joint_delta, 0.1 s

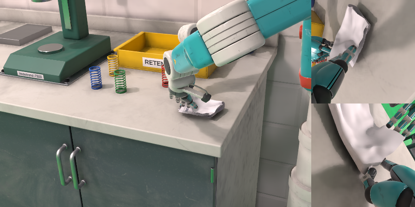R joints 61 16 -83 65 81 -56 -46, 351 -2 852, 0 -19 -98, 2 98 -19, 0, tips 21 55 58, 17 96 63, 3 27 42, -7 24 39, -14 25 36. L joints 78 61 -110 106 78 -33 -46, 317 168 882, 26 23 -94, -8 97 22, 19, tips 37 -69 49, 18 -95 64, 3 -100 68, -11 -97 63, -26 -82 55. Torso joints 428. Camera 6 912 1324, 39 -80 -45, -91 -42 -4

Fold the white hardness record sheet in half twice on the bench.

R501495495495494498504500t500500500i499496504m500500500r501500501l501499500 L503543512557406481651501t500500500i500500500m500500500r500500500l500500501
